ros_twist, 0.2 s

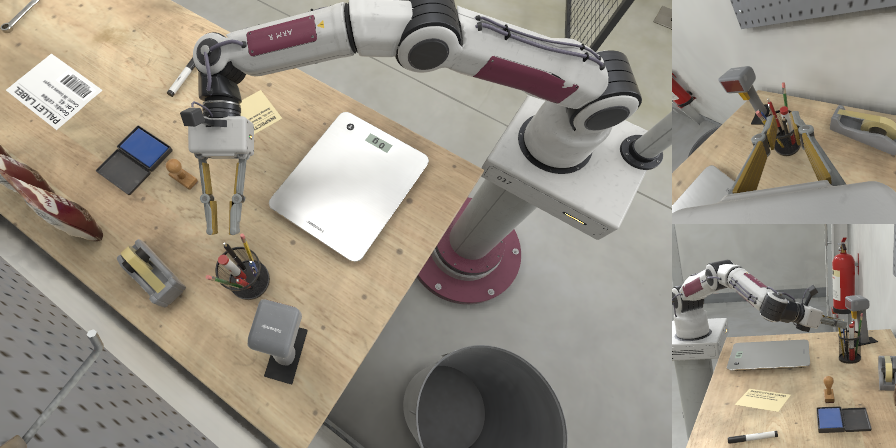R 639 -422 161, 76 50 -42, 56 -83 0, 26. Camera 720 -99 794, -28 -24 -93, -57 82 -4

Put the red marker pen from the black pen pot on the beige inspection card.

twist: {linear: {x: 0.065, y: 0.041, z: -0.033}, angular: {x: -0.02, y: 0.01, z: -0.02}}
gripper: {position: 0.026}
